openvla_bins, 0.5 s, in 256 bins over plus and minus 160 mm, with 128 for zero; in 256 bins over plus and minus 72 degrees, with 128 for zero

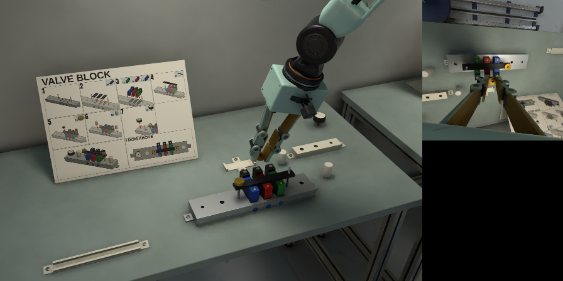R 131 28 1120, -29 71 65, -94 -7 -33, 23. Camera 823, 1 -81 -58

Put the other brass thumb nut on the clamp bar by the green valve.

181 129 129 121 125 98 1
